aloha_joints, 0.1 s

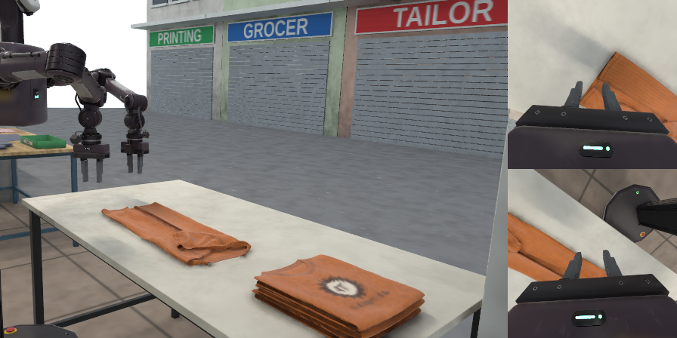R joints 98 34 -113 127 -72 -7 106, 336 -110 192, 2 -1 -100, -96 27 -2, 40. L joints 87 55 -106 108 -72 -7 23, 433 239 158, 2 -2 -100, 87 -50 2, 37. Torso joints 841. Base. Camera 695 -1699 524, 12 98 -18, 99 -12 5
[1.527, 0.957, -1.853, 1.892, -1.252, -0.130, 0.393, 0.33, 1.702, 0.593, -1.965, 2.214, -1.261, -0.123, 1.858, 0.36, 0.841, 0.000, 0.000, 0.000]

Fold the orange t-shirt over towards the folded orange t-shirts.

[1.519, 0.939, -1.862, 1.859, -1.225, -0.134, 0.315, 0.35, 1.724, 0.460, -1.983, 2.167, -1.230, -0.104, 2.037, 0.36, 0.837, 0.000, 0.000, 0.000]
